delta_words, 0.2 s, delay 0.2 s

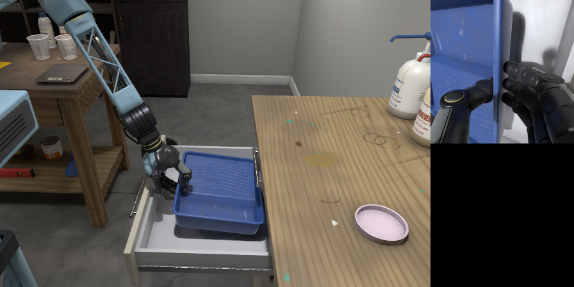R -117 729 853, 37 93 -1, -93 37 3, 0, tips 0 -14 175, 30 9 178, 0 10 178, -30 10 178. Camera 1443, 0 54 84, 100 -1 0

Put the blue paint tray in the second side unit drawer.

R right 16 down 19 tipright 4 close 1t500517492i500491496m500488494r500488494
